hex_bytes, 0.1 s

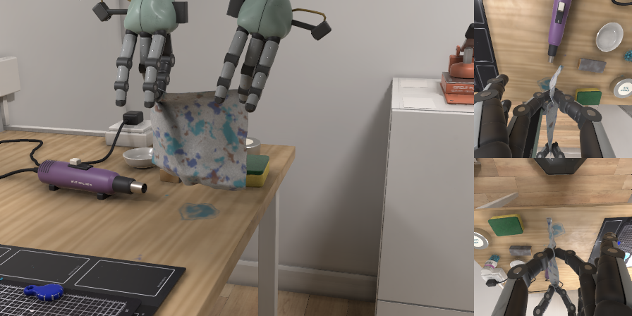R 13 171 864, -26 97 0, -20 -6 -98, 0, tips 0 -8 147, 23 85 143, 0 9 147, -23 77 145. L -127 172 898, 0 100 0, 29 0 96, 0, tips 0 9 145, 23 -77 145, 0 -5 148, -23 -78 145. Camera 366, 0 31 95, 100 1 0

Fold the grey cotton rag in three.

80C7F28288017F380DFFF80080080080080080080080080080080080080080782580380C817FFF800800800800800800800800800800800800
